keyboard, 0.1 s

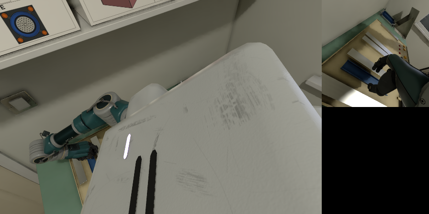R -406 747 354, 1 100 1, 83 -1 55, 40, tips 15 19 124, 23 74 126, 7 74 125, -10 40 66, -21 39 59. Base. Camera 1649, -5 76 65, 100 7 0

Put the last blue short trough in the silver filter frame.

-
